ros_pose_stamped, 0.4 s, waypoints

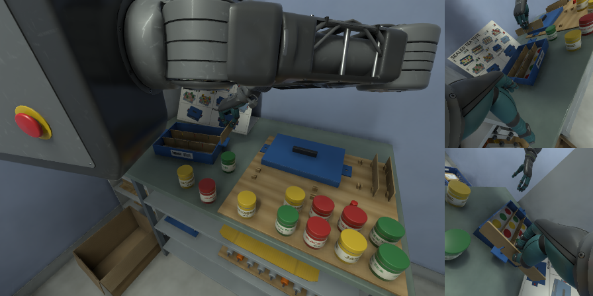R 443 -179 133, 21 2 -98, 4 100 3, 0, tips 16 38 123, 22 50 125, 7 49 125, -10 43 56. L 303 246 114, 0 0 -100, -71 71 0, 96, tips 15 12 123, 21 -106 124, 4 -106 125, -13 -107 122. Base. Camera -242 -350 532, 77 23 -59, 26 -97 -5
right_pose: {position: {x: 0.4429, y: -0.1792, z: 0.1331}, orientation: {x: 0.024, y: 0.994, z: 0.014, w: 0.106}}
right_gripper: {position: 0.0000}
right_thumb: {thumb_x: 0.0160, thumb_y: 0.0378, thumb_z: 0.1235}
right_index: {index_x: 0.0225, index_y: 0.0503, index_z: 0.1246}
right_middle: {middle_x: 0.0071, middle_y: 0.0493, middle_z: 0.1246}
right_ring: {ring_x: -0.0101, ring_y: 0.0430, ring_z: 0.0558}
left_pose: {position: {x: 0.3033, y: 0.2460, z: 0.1138}, orientation: {x: -0.383, y: 0.924, z: 0.002, w: 0.001}}
left_gripper: {position: 0.0960}
left_thumb: {thumb_x: 0.0151, thumb_y: 0.0120, thumb_z: 0.1231}
left_index: {index_x: 0.0211, index_y: -0.1057, index_z: 0.1242}
left_middle: {middle_x: 0.0040, middle_y: -0.1062, middle_z: 0.1253}
left_ring: {ring_x: -0.0125, ring_y: -0.1069, ring_z: 0.1215}
base: {forward: 0.0000, left: 0.0000, turn_left: 0.000}

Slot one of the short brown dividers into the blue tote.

right_pose: {position: {x: 0.4433, y: -0.0786, z: 0.1256}, orientation: {x: -0.014, y: 0.993, z: 0.035, w: 0.107}}
right_thumb: {thumb_x: 0.0170, thumb_y: 0.0648, thumb_z: 0.1115}
right_index: {index_x: 0.0198, index_y: 0.0376, index_z: 0.1184}
right_middle: {middle_x: 0.0044, middle_y: 0.0357, middle_z: 0.1166}
left_pose: {position: {x: 0.3031, y: 0.2463, z: 0.1137}, orientation: {x: -0.383, y: 0.924, z: 0.001, w: 0.000}}
base: {forward: -0.0001, left: 0.0000, turn_left: 0.000}
